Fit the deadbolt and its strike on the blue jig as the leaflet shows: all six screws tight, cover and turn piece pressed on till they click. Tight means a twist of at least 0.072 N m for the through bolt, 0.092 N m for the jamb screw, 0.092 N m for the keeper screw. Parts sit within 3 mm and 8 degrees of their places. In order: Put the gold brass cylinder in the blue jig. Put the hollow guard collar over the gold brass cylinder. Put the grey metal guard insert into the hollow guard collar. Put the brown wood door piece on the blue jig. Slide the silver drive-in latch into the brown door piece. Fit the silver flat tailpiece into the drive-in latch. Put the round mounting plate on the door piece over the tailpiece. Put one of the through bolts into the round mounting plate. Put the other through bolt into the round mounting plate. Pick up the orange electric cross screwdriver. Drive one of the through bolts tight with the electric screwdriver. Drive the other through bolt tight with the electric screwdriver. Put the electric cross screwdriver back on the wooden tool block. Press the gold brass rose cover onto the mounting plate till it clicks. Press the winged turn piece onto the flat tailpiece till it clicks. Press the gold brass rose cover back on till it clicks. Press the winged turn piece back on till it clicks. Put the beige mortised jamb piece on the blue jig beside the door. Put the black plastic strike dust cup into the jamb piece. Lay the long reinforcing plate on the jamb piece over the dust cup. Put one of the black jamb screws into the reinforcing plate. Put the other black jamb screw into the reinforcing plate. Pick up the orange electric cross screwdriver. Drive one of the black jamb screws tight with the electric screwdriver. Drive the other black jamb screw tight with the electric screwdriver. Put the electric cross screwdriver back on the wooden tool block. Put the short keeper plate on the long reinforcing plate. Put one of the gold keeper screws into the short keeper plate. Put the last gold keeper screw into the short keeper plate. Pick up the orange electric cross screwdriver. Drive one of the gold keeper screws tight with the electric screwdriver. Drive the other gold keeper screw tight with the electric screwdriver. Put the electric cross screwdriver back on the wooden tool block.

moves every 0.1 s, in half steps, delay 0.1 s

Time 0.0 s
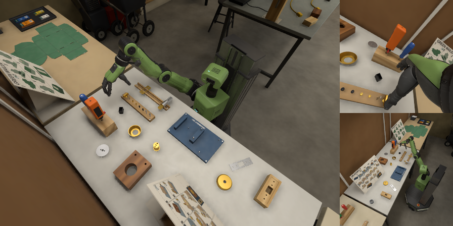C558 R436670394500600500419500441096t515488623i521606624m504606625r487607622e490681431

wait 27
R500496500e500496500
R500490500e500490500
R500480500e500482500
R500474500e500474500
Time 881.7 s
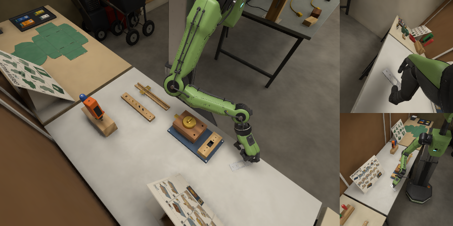C558 R585695314494599489552494415026t516518606i516575607m506544574r490540566e509639372

R497522471507526487500
R497520476505522490500i500501500
R500518479506518492500
R499514484505514494500
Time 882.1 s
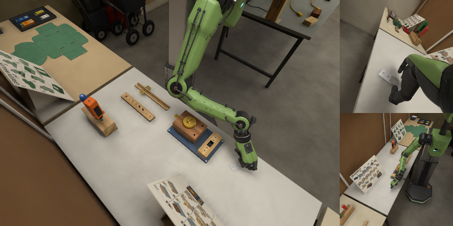C558 R585699309500600494537495407026t516518606i516576607m506544574r490540566e513639371

R499508490503508495500
R499502496501504497500
R497500499
hold
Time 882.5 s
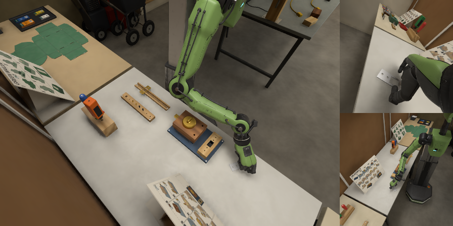C558 R585700307502600495532495406027t516518606i516576607m506544574r490540566e513639371

hold
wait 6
R500504500501500502500
R500508500
R500510500501500502500
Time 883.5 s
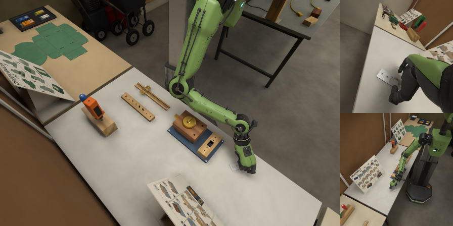C558 R585701307501600495533495406027t516518606i516576607m506544574r490540566e513639371

R498510501501500502500
R498510501501500502500
R499508498501500502500
R499508498501500502500
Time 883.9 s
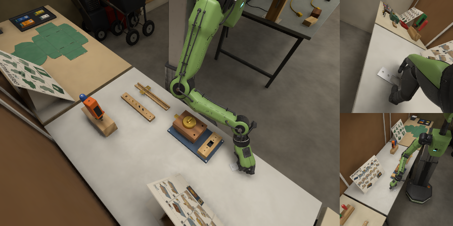C558 R585703307500600496533497406027t516518606i516576607m506544574r490540566e515640371

R500508500501500502500
R500506500
R500504500
R500504500500500500500
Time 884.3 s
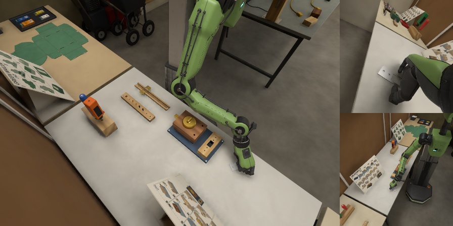C558 R584705307499600497533497406027t516518606i516576607m506544574r490540566e516640371

R500504500
Rt501500500
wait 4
Rt502500501
hold
hold
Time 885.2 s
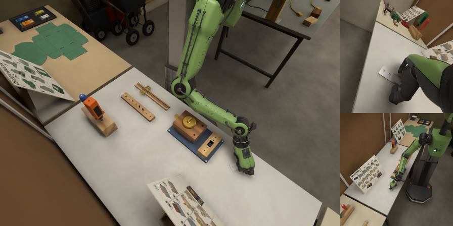C558 R584705307499600497533498406026t516519606i516576607m506544574r490540566e516641371

hold
R499502498t501499501
R499504498
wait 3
Rt501504500i500495500
hold
Rt501504500
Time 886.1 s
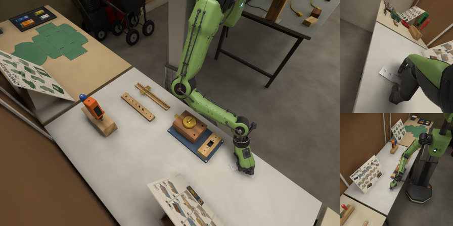C558 R585705308499600497533498406024t516520606i516573607m506544574r490540566e516641371

Ri501495500
hold
Rt500499501i500496501
Ri499500501
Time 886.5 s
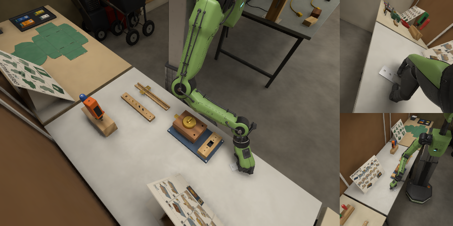C558 R585705307499600497533498406018t516522606i517568607m506544574r490540566e516641371

Rt500501500i500499499m500500499r500500499
Rt501503500i501497499m500500497r500500497
Rt501504500
Ri500497500m500500497r500500497
Rt500503499i500496499m500500497r500500497
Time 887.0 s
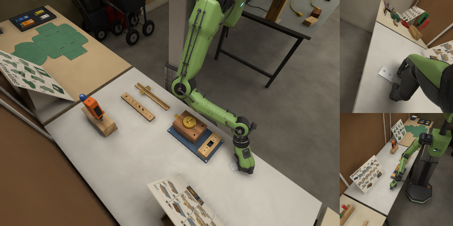C558 R585705307499600497533498406016t517524606i518567607m506544571r490540563e516641371

Rt500503499m500500497
Rm500500497r500500497
R497502497m500500497
R497496497m500500497r500501497
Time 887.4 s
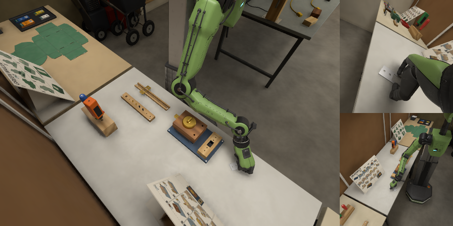C558 R585705307499600497533497406016t517525606i517567608m506544567r490541560e516641371

R497490497499500503500
R499486498m500501498
R501488502
hold
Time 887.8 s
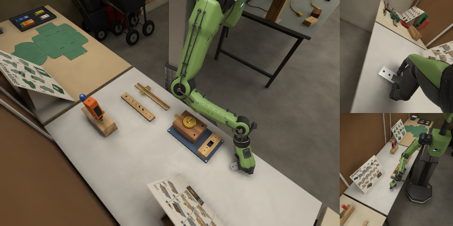C558 R584703307498600496533497406016t517525607i517567608m506544565r490541558e515640371

R500498500
hold
hold
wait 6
R501496502
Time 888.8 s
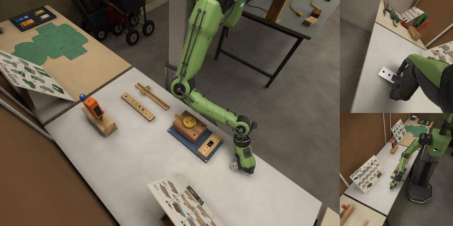C558 R584703307498600496533497406016t517525607i517567608m506545564r490541558e515640371

R501492502501500502500
R500488500
R500488500
R500492500500500500500
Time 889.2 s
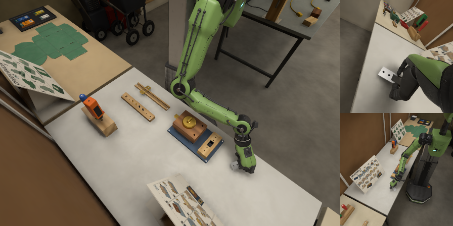C558 R584701307497600496533497406016t517525607i517567608m506545564r490541558e515640370

hold
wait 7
R501496502t498502499i501495498r500501499
R501484502e500484500
R500468500e500468500
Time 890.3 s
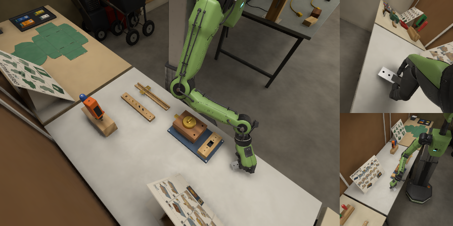C558 R584700307497600496533497406016t516525607i517567608m506545564r490542557e515639370

R500460500e502458499
R500468500e500466500
R500482500
hold
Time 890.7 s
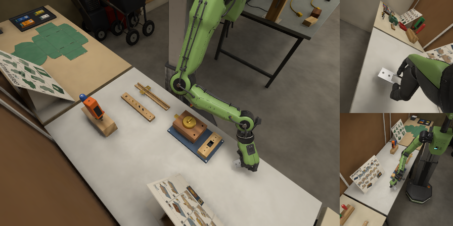C558 R584693307497600496533497406016t516525607i517567608m506545564r490542557e515632370

hold
hold
hold
R492496507
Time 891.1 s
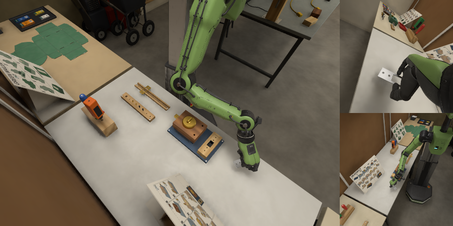C558 R584693307497600496533497406016t516525607i517567608m506545564r490542557e515632370

R481492512500502500500
R468490519499506498500
R459488522501508496500
R452488528500510494500
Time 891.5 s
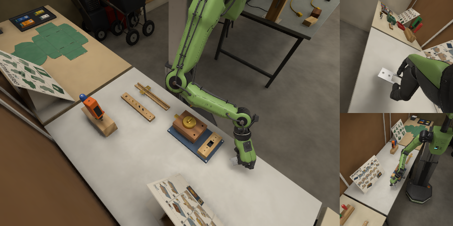C558 R578691310498600496530497405016t516525607i517567608m506545564r490542557e507629371

R451488530501510491500
R451490530501508491500
R451492530503506491500
R453494530503502491500
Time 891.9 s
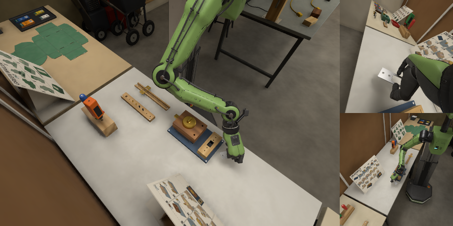C558 R568689316505600497524496403016t516525607i517567608m506545564r490542557e494621370

R453496530503496491500
R458498526504490492500
R465500522505484494500
R473502519503482497500
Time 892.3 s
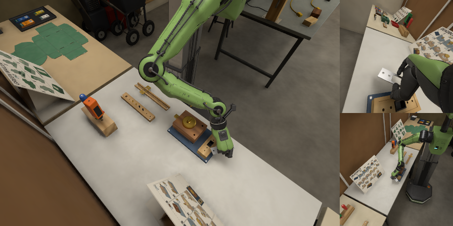C558 R560688321510600500528497404016t516525607i517567608m506545564r490542557e485612367

R480502515503480497500t501502498
R483502512501480497500
R486502509502480499500
R488502508502480499500
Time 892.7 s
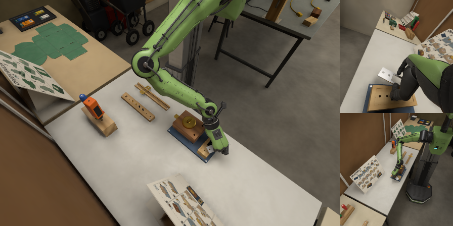C558 R556689324512599503543498410016t517525607i517567608m506545564r490542557e480602363

R490500507502480499500
R490500507502480499500
R491500505500480500500
R489502506500480500500
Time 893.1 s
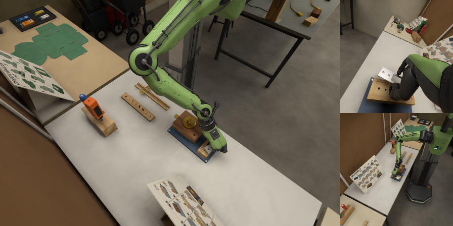C558 R554689325511599506556498417016t517525607i517567608m506545564r490542557e479597360

R489502506500480500500
R490502507500480500500
R492500507501480497500
R490500507501480497500
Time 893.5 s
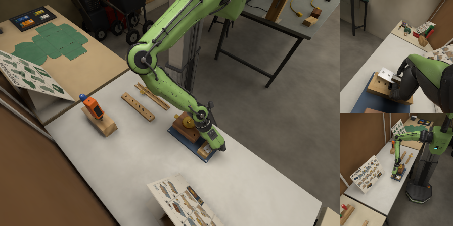C558 R552689326511599507567498426016t517525607i517567608m506545564r490542557e478593358

R490500507500482500500
R491500505500486500500
R493500504500490500500
R497498503500494500500
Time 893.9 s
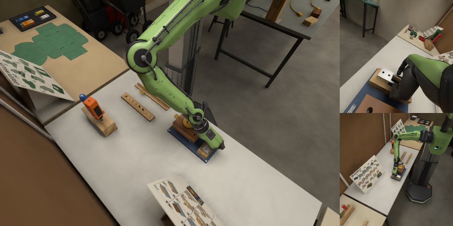C558 R550690327511599509574498433016t517525607i517567608m506545564r490542557e478590356

hold
hold
hold
hold
R500500500
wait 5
R501500502501500497500
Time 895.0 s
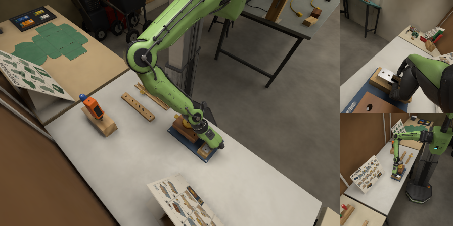C558 R550690328510599509575498434016t517525607i517567608m506545564r490542557e478590356

R499500503503502497500
R499500503505502496500
R499500503505502496500
R499500503503502497500
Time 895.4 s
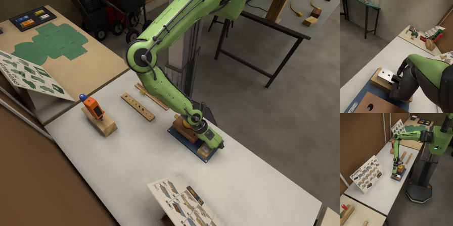C558 R550690328513598512575498433016t517525607i517567608m506545564r490542557e478589356

hold
hold
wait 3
R501506502e500506500
R501514502e500514500
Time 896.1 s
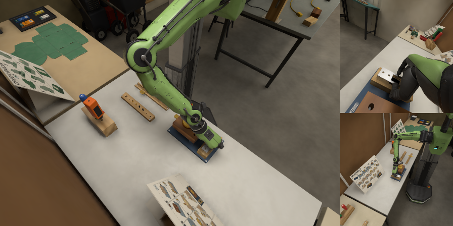C558 R549690328514598512574498433016t517525607i517567608m506545564r490542557e478590356

R500518500e499518498
Rt499502499
R502502499
hold
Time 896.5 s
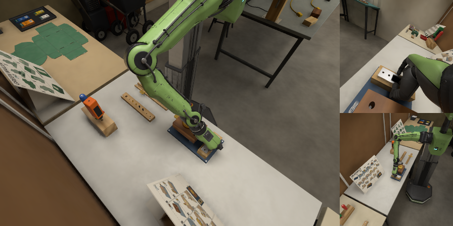C558 R549692328514598512574498433016t516525607i517567608m506545564r490542557e478592356

hold
hold
hold
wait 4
R500502500497500503500
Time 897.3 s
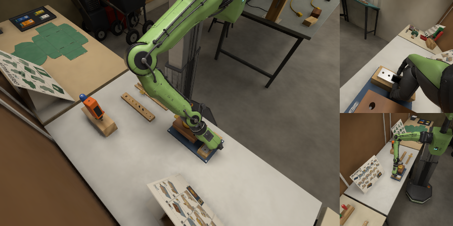C558 R550692328514598512574498433016t516525607i517567608m506545564r490542557e478592356

R502502499492500507500
R503502501490500509500
R501502502492500509500
R501504502494500506500
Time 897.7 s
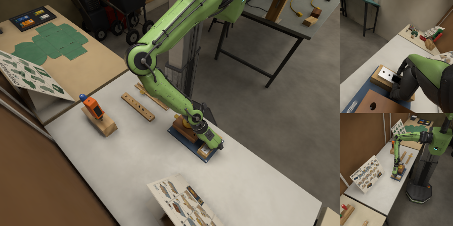C558 R550693328509599507574498433016t516525607i517567608m506545564r490542557e478594357

R500504500494500506500
R500506500494500506500
R502504499495500504500
R502502499497500503500
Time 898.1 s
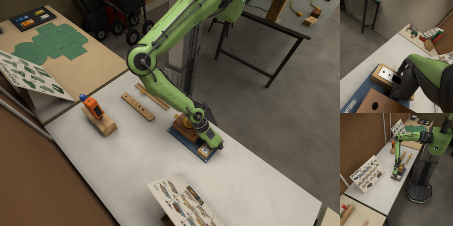C558 R549694328505600503574498433016t516525607i517567608m506545564r490542557e477596359

hold
hold
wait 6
R501502502500502500500
hold
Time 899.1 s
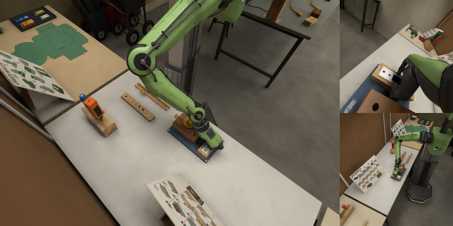C558 R550694328504600502574498433016t516525607i517567608m506545564r490542557e477597360

hold
hold
R500502500502502499500
hold
hold
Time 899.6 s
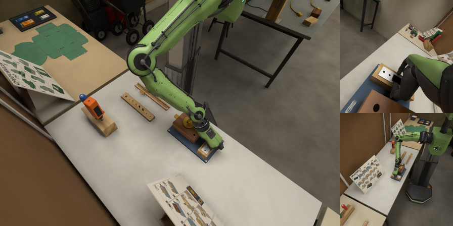C558 R550694328504600502573498432016t516525607i517567608m506545564r490542557e477597360

R501502502500500500500
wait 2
R500502500
hold
Ri501496499
Rt500501500i500499500
Rt500499500i500501500
Rt500498500i500502500
Rt499496501i499504500
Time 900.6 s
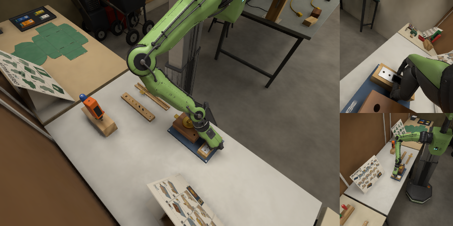C558 R550694328504600502573498432016t516525607i517568608m506545564r490542557e477597360

Rt499494501i499505500
hold
Rt500495500
hold
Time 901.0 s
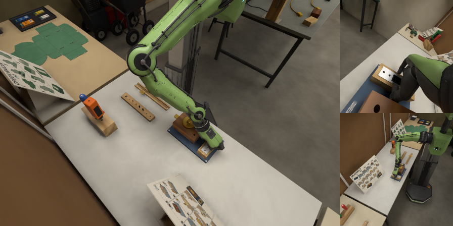C558 R550694328504600502573498432023t515521606i517573608m506545564r490542557e477597360

hold
hold
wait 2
Rt501499501m500499510r500498509
Rt501502500i500497499m500499508r500498508
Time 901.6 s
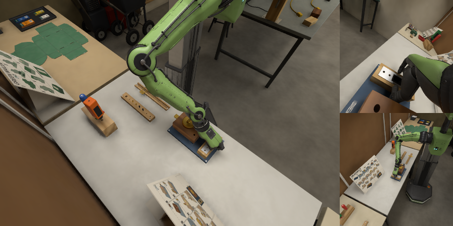C558 R550694328504600502573498432025t515519606i517573608m506545565r490542557e477597360

Rt501503500i500496499m500500503r500499503
Rt501501500i500501500m500500502r500500502
R502498499m500500503r500500502
R502486499e500488500
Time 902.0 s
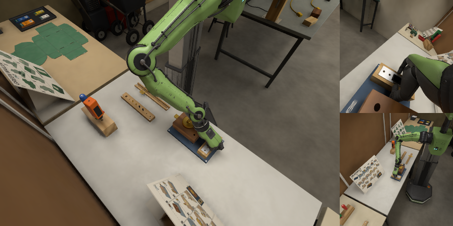C558 R550694328504600502573498432022t516521606i517572607m506544573r490540565e477597360

R500470500m500500501e501470502
R501454502e499454498
R499448503e500446494
R499450503e501450496
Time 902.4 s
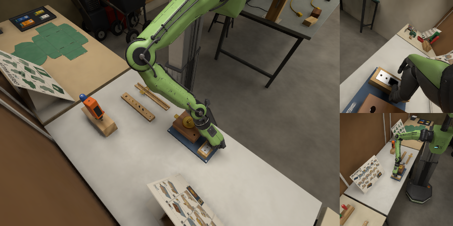C558 R550687328504600502573498432023t516521606i517573607m506544574r490540566e477592360

R500462500e500464506
R500480500
R500494500
hold
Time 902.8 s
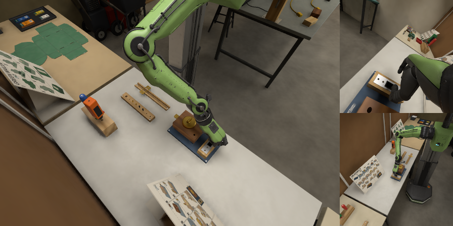C558 R550681328504600502573498432023t516521606i517573607m506544574r490540566e477584360

hold
hold
R504494501496500501500
R511488501495500504500e503502501
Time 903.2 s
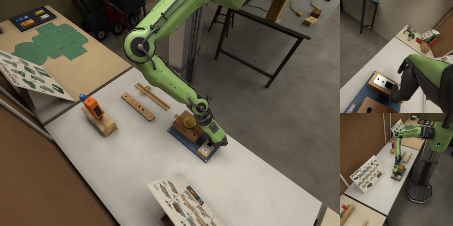C558 R550680328504600501573498432023t516521606i517573607m506544574r490540566e477584360

R519482500492502507500
R527480498490504509500
R532472496487506512500
R535468497485510513500
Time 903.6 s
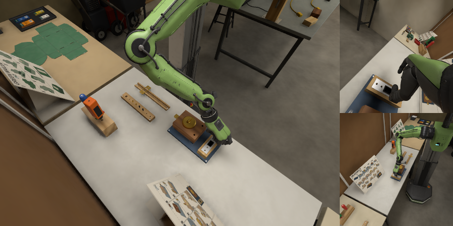C558 R555676327497600494572498430023t516521606i517573607m506544574r490540566e479586361

R539466498487514512500
R541464497488518510500
R539464498492522509500
R537466497494524508500
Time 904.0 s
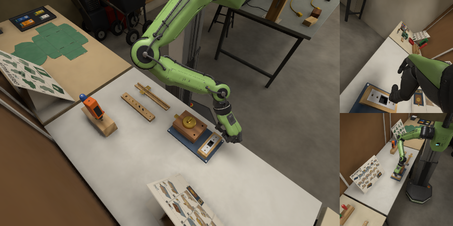C558 R561669327490599488564497423023t516520606i517573607m506544574r490540566e482594364

R533472498498522507500
R529478499500518506500
R521486500501514504500
R514490498501510502500
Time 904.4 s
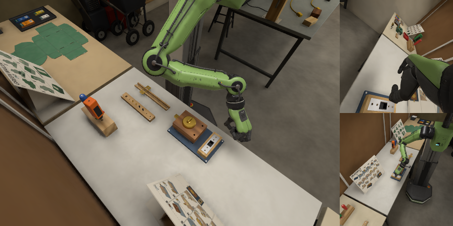C558 R568664327483598489551500414023t516520606i517573607m506544574r490540566e491607369

hold
R502498499
hold
hold
B500500498
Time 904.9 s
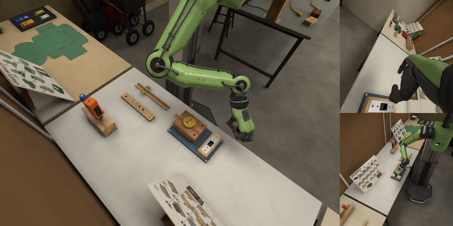C558 R569663327482598490549500413023t516520606i517573607m506544574r490540566e493609370

B500500491
B500500479
R498500501 B500500467
B500500457
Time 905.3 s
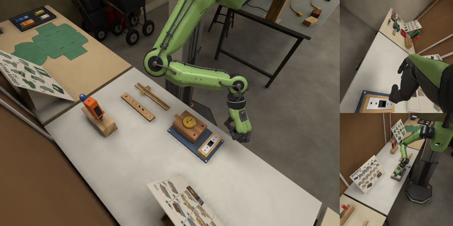C558 R562663325482598491545500411023t516520606i517573607m506544574r490540566e488609372

B500500448
R498500501 B500500440
B500500432
R498500501500502500500 B500500426
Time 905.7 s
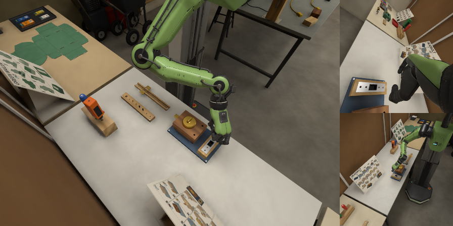C558 R544663325481598493532500405023t516520606i517573607m506544574r490540566e479608380

B500500421
B500500419
B500500417
B500500417
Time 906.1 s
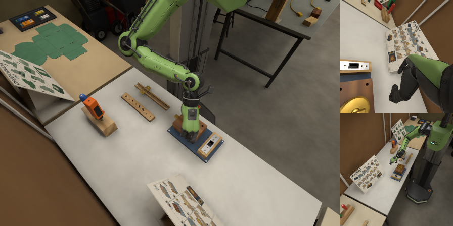C558 R511663330480598499505500400023t516520606i517573607m506544574r490540566e462608402

B500500418
B500500421
B500500426
B500500432
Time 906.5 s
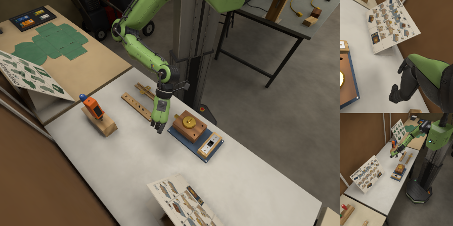C558 R487663340480598503485500401023t516520606i517573607m506544574r490540566e455608417

B500500439
B500500447
R502500499 B500500457
B500500467
